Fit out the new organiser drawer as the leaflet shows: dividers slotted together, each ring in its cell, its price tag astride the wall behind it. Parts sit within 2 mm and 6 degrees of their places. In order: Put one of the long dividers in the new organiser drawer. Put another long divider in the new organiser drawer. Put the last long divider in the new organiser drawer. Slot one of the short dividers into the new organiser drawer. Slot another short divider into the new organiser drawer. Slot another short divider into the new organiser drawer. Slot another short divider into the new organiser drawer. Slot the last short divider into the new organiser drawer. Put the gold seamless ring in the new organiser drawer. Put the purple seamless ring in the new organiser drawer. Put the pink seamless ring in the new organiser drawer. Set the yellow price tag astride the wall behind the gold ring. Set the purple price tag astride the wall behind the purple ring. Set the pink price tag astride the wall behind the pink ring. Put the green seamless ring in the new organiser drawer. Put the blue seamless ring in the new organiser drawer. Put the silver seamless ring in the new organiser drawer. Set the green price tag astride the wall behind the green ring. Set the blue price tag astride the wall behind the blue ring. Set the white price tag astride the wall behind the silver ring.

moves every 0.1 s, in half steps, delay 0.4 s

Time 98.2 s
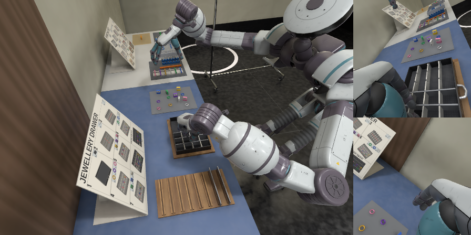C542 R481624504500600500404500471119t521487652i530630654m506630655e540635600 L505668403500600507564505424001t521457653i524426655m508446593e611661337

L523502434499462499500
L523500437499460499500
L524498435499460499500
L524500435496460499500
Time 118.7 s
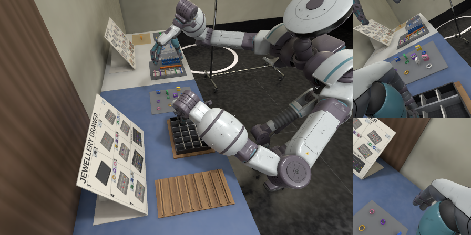C542 R481624504500600500404500471119t521486652i530630654m506630655e540635600 L496673436500600509537509408000t522451652i525433654m509444578e591664354

L500512500
L500512500
L500508500
hold
hold
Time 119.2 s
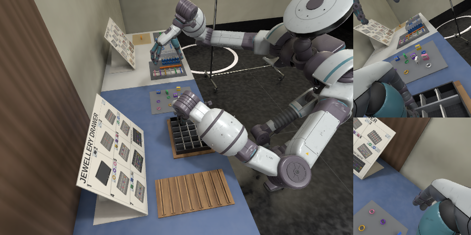C542 R481624504500600500404500471119t521486652i530630654m506630655e540635600 L496673436500600509538509408000t522451652i525433654m509444578e592665354

hold
hold
Ri499500500m500492500
Ri496500500m500468494
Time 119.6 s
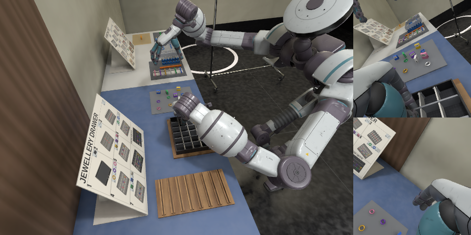C542 R481624504500600500404500471119t521487652i530630654m506630655e540635600 L496675436500600509538509408000t522451652i525433654m509444578e592666354

Ri493500499m501439471 Lt503490497i501509497
Ri493500499m502438446
Rm502463453
hold
Rm501497491
Rm501499493
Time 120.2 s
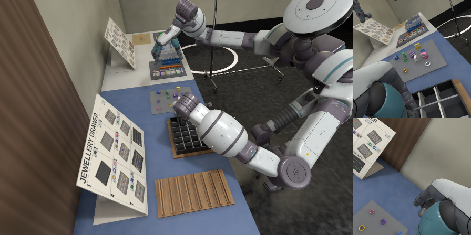C542 R481624504500600500404500471104t521486652i526629653m506592645e540635600 L496675436500600509538509408000t522451652i525433654m509444578e592666354

hold
hold
hold
R501502496499500499500
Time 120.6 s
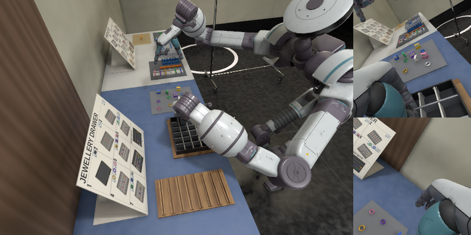C542 R481624504500600500404500471086t521486652i522629653m508555598e540635600 L496675436500600509538509408000t522451652i525433655m509444578e592666354

R502504489494500497500
R503506481490500496500e501500501
R505508477488502495500e503496506
R506508473484502494500e505496507
R510510466480502492500e503500503
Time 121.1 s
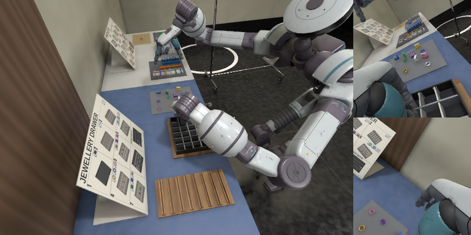C542 R481624504500600500404500471086t521486652i522629653m509555593e540635600 L496675436500600509537509408000t522451652i525433655m509444578e592666354

R511510458475502488500e505502507
R516512453472504486500e505500507
R518510448470506483500e505500507
R520508445467506480500e506502508
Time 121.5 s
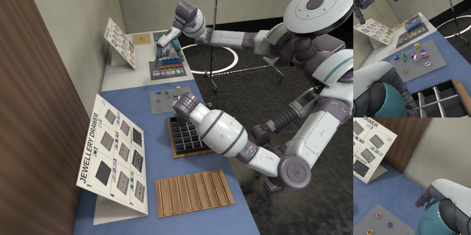C542 R483625499504600492404501472086t521486652i521629653m509555593e540635600 L497675436500600509537509408000t522451652i525433655m509444578e592666354

R523506442464508475500e506502508
R527504441461510472500e507502510
R530502438457512466500e507502510
R531498436454514461500e507504510
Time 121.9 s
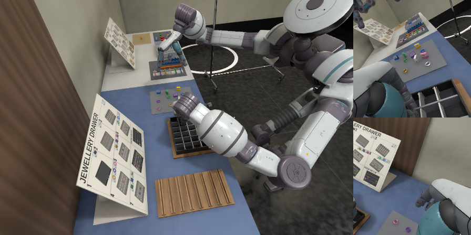C542 R486627489512596475404506474086t521486652i521629653m509555593e541635601 L496675436500600509538509408000t522451652i525433655m509444578e592666354

R531492436454516455500e509504514
R530486441453518451500e509502511
R527480444452520445500e509502511
R523476448451522438500e509504511
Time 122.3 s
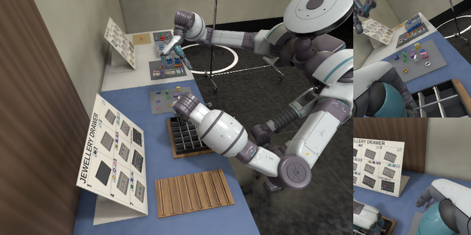C542 R492627476527582450404518477086t521486652i521629653m509555593e542635602 L496675436500600509537509408000t522451652i525433655m509444578e592666354

R518472454450524433500e512504516
R508468461451526426500e512504516
R497466468451526420500e512502516
R485466475451528414500e510504512
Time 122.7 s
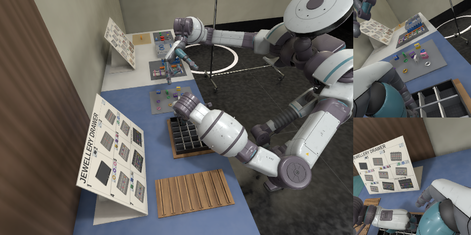C542 R499623462542551425412543479086t521486652i521629653m509555593e543636604 L496675436500600509537509408000t522451652i525433655m509444578e592666354

R472468486452530410500e512504514
R462476495453530406500e512506514
R451484504455530401500e514502518
R445490515455530399500e515498519
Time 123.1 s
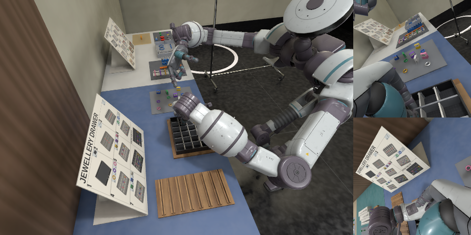C542 R502615453541502409438574473086t521486652i521629653m509555593e545636606 L497675436500600509538509408000t522451652i525433655m509444578e592666354

R450488525456528397500e518496522
R468486535457522396500e522494526
R490480540459514397500e528488534
R513474545460506398500e534482540
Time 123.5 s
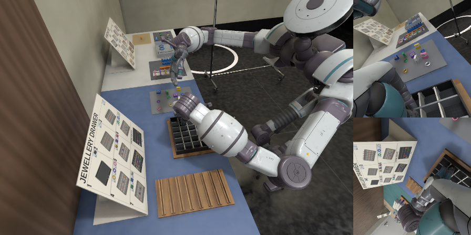C542 R493608451507456411486588455086t521486652i521629653m509555593e547636609 L496675436500600509538509408000t522451652i525433655m509444578e592666354

R532472542460502398500
R540472539460500398500
R536478535460500398500
R514482529457504399500
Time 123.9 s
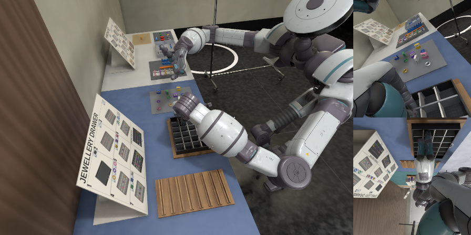C542 R484604458455446428535563431086t521486652i521629653m509555593e551635615 L496675436500600509537509408000t522451652i525433655m509444578e592666354

R480488522456514403500
R448494515459524411500
R428504510464530421500
R425512510467534429500
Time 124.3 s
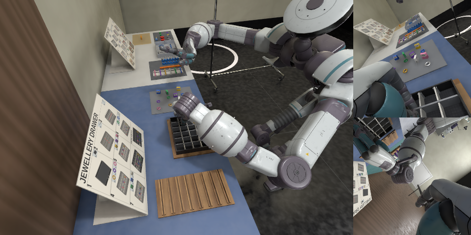C542 R489600467424474441560506420086t521486652i521629653m509555593e559630623 L497675436500600509537509408000t522451652i525433655m509444578e592666354

R430522512472536433500e467490467
R441530511475534436500e470484470
R451534512477534439500e470484467
R461542513479536440500e472484469
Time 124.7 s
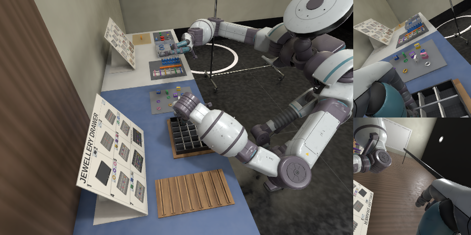C542 R481600471412514454534450420086t521486652i521629653m509555593e558626622 L497675436500600509537509408000t522451652i525433655m509444578e592666354

R469544513482536443500e473480470
R478546512485536445500e473484470
R486544512488534448500e473484467
R493542510491534451500e473484467
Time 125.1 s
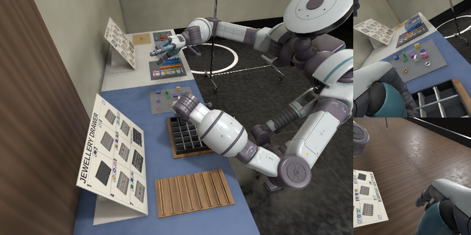C542 R469608474418548469487431429086t521486652i521629653m509555593e552624616 L496675436500600509537509408000t522451652i525433655m509444578e592666354

R498538511494532454500e478476471
R505538510494530456500e477480468
R510534509497530459500e479478470
R515530508500528462500e479480470
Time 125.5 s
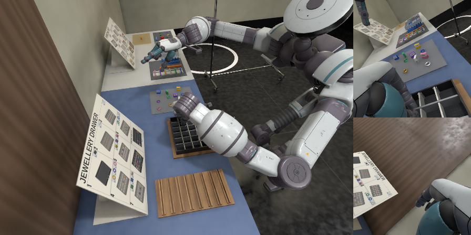C542 R465618477436574480445437445086t521486652i521629653m509555593e547621611 L496675436500600509538509408000t522451652i525433655m509444578e592666354

R517524508503526464500
R520522508503524467500
R520518508503522470500
R523516507505518474500
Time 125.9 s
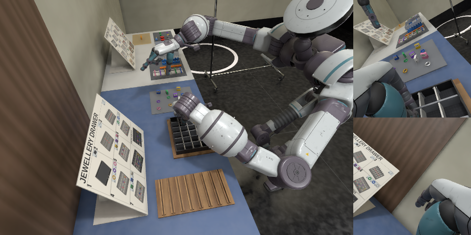C542 R467627480459590487418457462086t521486652i521629653m509555593e543617605 L497675436500600509538509408000t522451652i525433655m509444578e592666354

R522512506505516477500e489480479
R522508506505514480500
R520506505505514483500
R517508505505512486500
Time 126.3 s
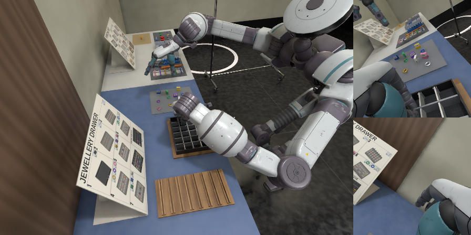C542 R472632482479597493405478477086t521486652i521629653m509555593e540614600 L496675436500600509537509408000t522451652i525433655m509444578e592666354

R513504504504510487500
R510502504504506490500
R507502501503504494500
R504502501501502496500
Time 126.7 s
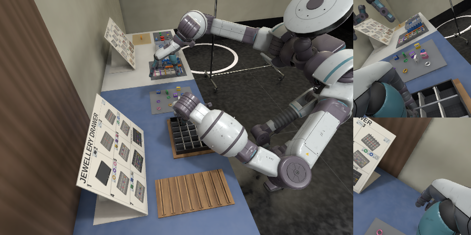C542 R477634483492600497401492487086t521486652i521629653m509555593e538611596 L497675436500600509537509408000t522451652i525433655m509444578e592666354

hold
hold
Lt502491497
hold
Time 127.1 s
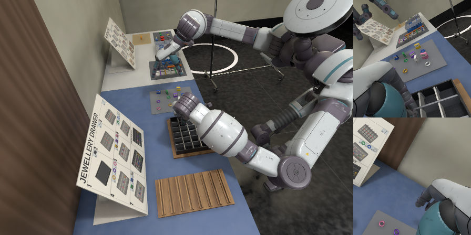C542 R479635484499600500400499492086t521486652i521629653m509555593e537611594 L496675436500600509537509408000t522451652i525433655m509444578e592666354

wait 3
R500512497t500502501i500491502 Lt501494498i501506498
R498526496t500505501i500487502 Lt500499500i500501500
R498544493t500509501i500486501 Lt500501500i500499500
R497556492t500511501i500489500e499518501
R498564490t500511501i500490500e499522501 Lt500501500i500499500
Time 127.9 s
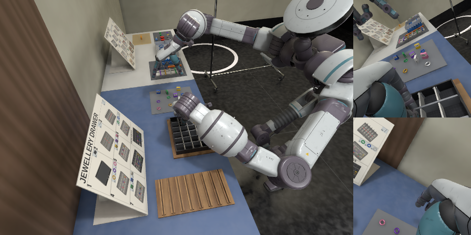C542 R480635484500600500400500492085t521486652i521629653m509555593e537611594 L496675436500600509538509408000t522451652i525433655m509444578e592666354

R498566490t500507499i500490498e499524501 Li500499500
R500568489t500504499i501489492e497526497 Lt501503500i500497500
R500568489t500506499i502490486 Lt501504500
R500566489t500509500i503491484 Lt500503500i499497500m500500502
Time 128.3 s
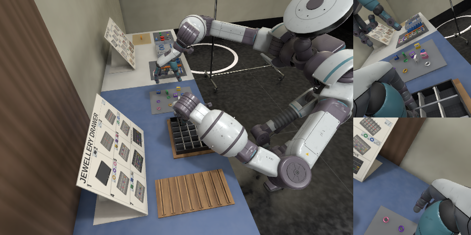C542 R479644483500600500400500492065t522498655i522611654m509555593e537614594 L496675436500600509538509408000t521453653i525432655m509444578e592666354

R501568490t500509497i502492489 L500498500i499497500m500501506
R501562493t500510491i501491495 L500476500m500501505
R498554496t502511484i500497499e500518500 L500454500t500501500m500501508
R499546499t502511483i500496500 L501434493m500499505
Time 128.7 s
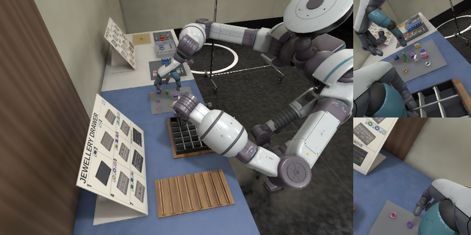C542 R479657481500600500400500492049t522506653i523596643m509555593e536619594 L496675436500600509538509408000t522456653i525429655m509444578e592666354

R500536500t501510489i500497500 L502434480501500501500m500498505
R501528501t500509495 L506446449501498501500m500500503
R500520500t500500501i500497499 L511468420501496501500m500501504e534482457
R499512499t501505500i502491497m500500497 L515484397503494503500
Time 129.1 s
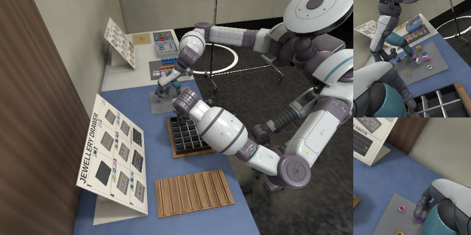C542 R479669479500600500400500492030t523521641i525588635m509555593e536624593 L496669436500600509538509408001t522457653i524426655m509446587e591664354

R500504497501500501500t500497499i500500501m500499500 L518494389504494501500
Rt500501498i499503501m500500501 L518498386504494501500
Rt500503499 L516502387503494503500
Rt500504500 L516502390503494503500e558494458
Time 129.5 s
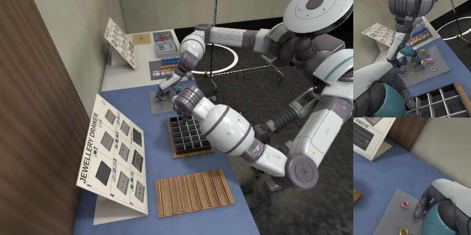C542 R479675480500600500400500492021t524528635i526583635m509555593e536627594 L498660425498599510539510408002t522457653i524426655m509445592e593659350

L516502390503494503500
L516500387503494503500
L516500387501496501500
L515500389501496501500
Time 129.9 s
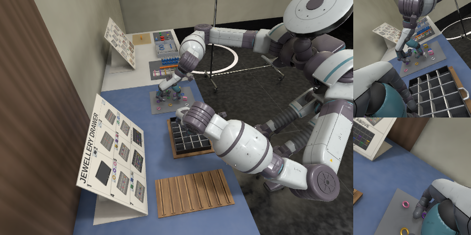C542 R479675479500600500400500493018t524531633i525584635m509555593e536627593 L502659402495599513543514411002t522457653i524426655m509445592e605659340

L513500388501494501500e540488474
L515500386503494503500e540486474
L515498389503494503500e533486479
L515500397503494503500e526488483
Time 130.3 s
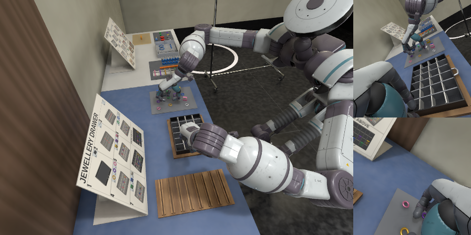C542 R479675479500600500400500492017t524532633i525584635m509555593e536627593 L505659380493599515546516413002t522457653i524426655m509445592e616658333

L513502409501494501500e522490488
L510502430e514490491
L505502453500498500500
L503500476
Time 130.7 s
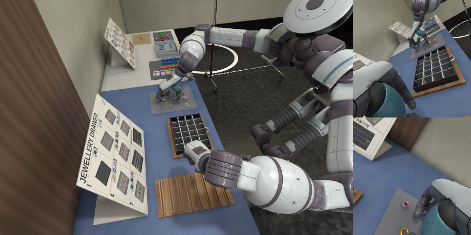C542 R479675479500600500400500492017t524532633i525584635m509555593e536627593 L509659358490598517549520415002t522457653i524426655m509445592e623656328

hold
hold
hold
R503512500
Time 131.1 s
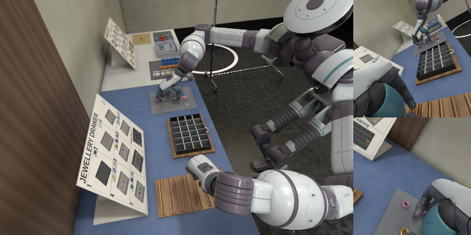C542 R479675479500600501400500493017t524532633i525584635m509555593e536627593 L510660345489598518551521416002t522457653i524426655m509445592e627654327

R506524500
R506532500
R503528500
R500524500e502502504
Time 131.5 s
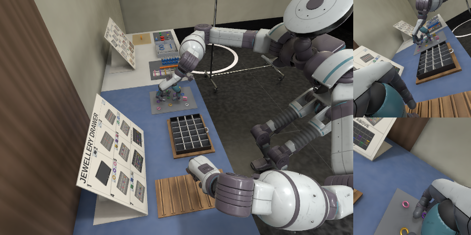C542 R479675479500600501400500493017t524532633i525584635m509555593e536627593 L511659344489598518551521416002t522457653i524426655m509445592e627654326

R500518500e502500504
hold
hold
hold
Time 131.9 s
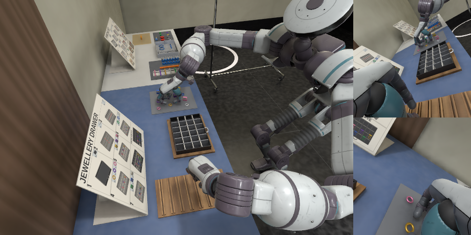C542 R480681479500600501400500492017t524532633i525584635m509555593e536630594 L511659344489598518551521416002t522457653i524426655m509445592e627654326

Rt500503500i500497500
Rt500504500i501495500
hold
Rt500503500i501495500
Ri500495500
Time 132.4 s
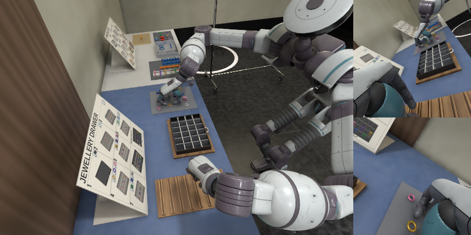C542 R480682479500600500400500492017t524532633i525584635m509555593e536630594 L511659344489598518551521416002t522457653i524426655m509445592e627654326

Rt500502500i500495500
Rt500502500i500495500
Rt500503500i501495500
Rt500503500i501495500
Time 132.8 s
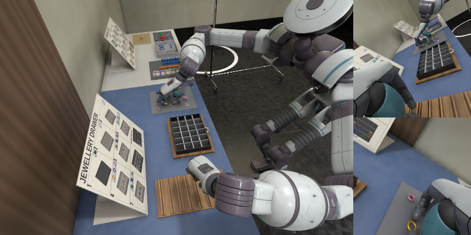C542 R480682479500600500400500492010t524537633i527578635m509555593e536630594 L511659344489598518551521416002t522457653i524426655m509445592e627654326

Rt500500499i500499499
Rt500502498i500498498m500500497
R500502500m500499496
R500498500t500504499i500497499m500499496
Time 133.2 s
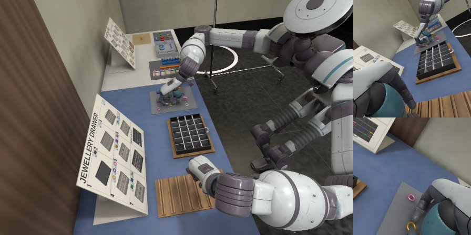C542 R480682479500600500400500492005t524538634i527573636m509555593e536630594 L511659344489598518551521416002t522457653i524426655m509445592e627654326

R500492500m500500496
R500476500m500500496
R501460499m500500496
R511452485499498499500
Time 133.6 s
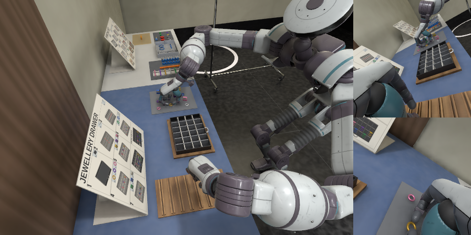C542 R480682479500600501400500492005t524538633i527573635m509554590e536630594 L511659344489598518551521416002t522457653i524426655m509445592e627654326

R527458459499494499500
R544470432497490500500e478486461
R556486413497488500500e472490447 L499502499
R562496405496488499500m500501499e470496438
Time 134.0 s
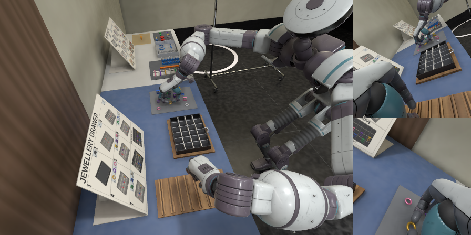C542 R480677479500600500400500492005t524539634i527573636m509554585e536628594 L511659344489598518551521416002t522457653i524426655m509445592e627654326

R565502402496486499500e470504432
R561500407496486499500e473504435
R554504414496488499500e476506435
R542510433496490499500e482508448
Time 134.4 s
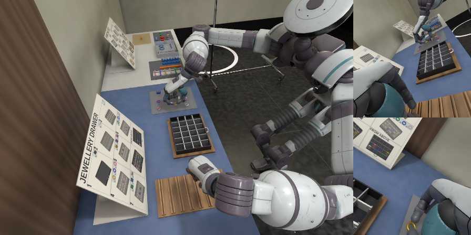C542 R489672465500600498401500486005t524539634i527573636m509554584e532626587 L511659344489598518551521416002t522457653i524426655m509445592e627654326

R525520458
R511522483
hold
hold
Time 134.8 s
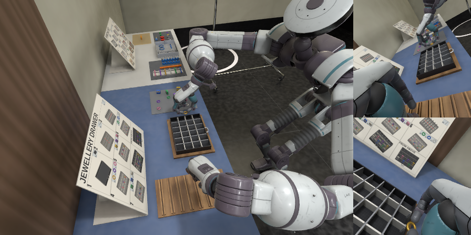C542 R501672447501600496403500477005t524539634i527573636m509555583e527626573 L511659344489598518551521416002t522457653i524426655m509445592e627654326

hold
R500500500
Rt501503499
Rt500501500i500499500
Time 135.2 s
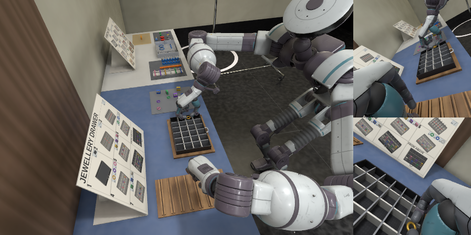C542 R504675443501600495403500476005t524539634i527573636m509555583e526629569 L510659344489598518551521416002t522457653i524426655m509445592e627654326

Rt500499500i500501500
hold
Rt500498500i500502500
Rt500497500i499506500m500499504
Rt500494500i499508500m500499506
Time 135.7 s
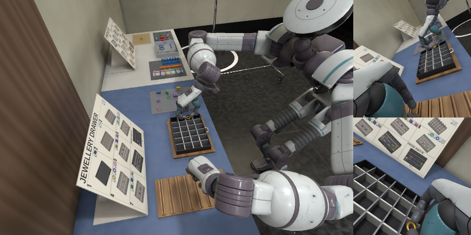C542 R504675443501600495403500476005t524538634i527573636m509555583e526629569 L511660344489598518551521416002t522457653i524426655m509445592e627654326

Rt500494500i499508500m500500507
Rt500497500m500500505
Rm500500503
R499498501m500500502
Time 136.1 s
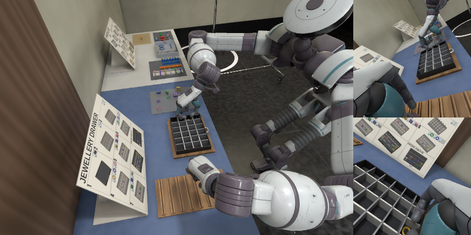C542 R504675443501600495403500476008t524537634i526576636m509555584e526629569 L511660344489598518551521416002t522457653i524426655m509445592e627654326

R492482509
R480466522
R457468547501500501500
R439484569503500500500e523488561
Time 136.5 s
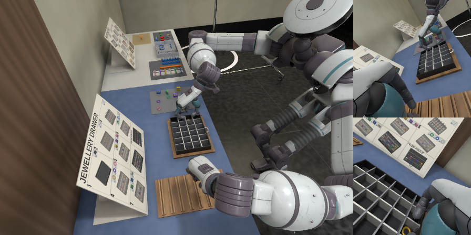C542 R504675443501600495403500476017t524532634i525584636m509554592e526629569 L511660344489598518551521416002t522457653i524426655m509445592e627654326

R426498584503500500500e527492568
R420498587503500500500e528494567
R420502587e530502565
R417498587501500501500e530500560
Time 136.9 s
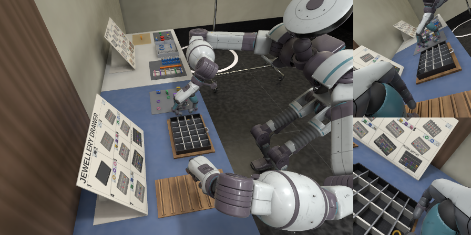C542 R500670448501600495403499475017t524532634i525584636m509554593e527627573 L511660344489598518551521416002t522457653i524426655m509445592e627654326

R422500588503500503500e528500553
R423500587e526500546
R426504581503500503500e524500541
R434512572
